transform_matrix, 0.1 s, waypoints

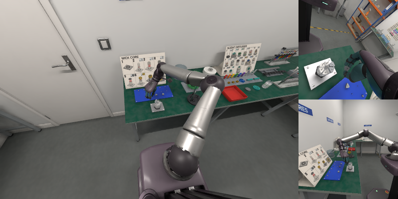R 532 49 895, 0 3 -100, -60 80 3, 16, tips 15 33 124, 24 63 125, 6 64 125, -10 41 60, -22 41 55. Base. Head -9 52. Camera 17 141 1517, 61 -9 -79, -15 -99 0
matrix: -0.796 -0.605 -0.002 0.532 -0.605 0.796 0.032 0.049 -0.018 0.027 -0.999 0.895; gripper: 0.016; thumb: 0.015 0.033 0.124; index: 0.024 0.063 0.125; middle: 0.006 0.064 0.125; ring: -0.010 0.041 0.060; little: -0.022 0.041 0.055
base: 0.000 0.000 0.000
head: -0.150 0.901

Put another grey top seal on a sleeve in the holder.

matrix: -0.643 -0.766 -0.014 0.507 -0.765 0.643 0.035 0.029 -0.018 0.033 -0.999 0.898; gripper: 0.000; thumb: 0.015 0.036 0.124; index: 0.024 0.062 0.125; middle: 0.006 0.063 0.125; ring: -0.010 0.041 0.061; little: -0.021 0.041 0.055
base: 0.000 -0.001 0.001
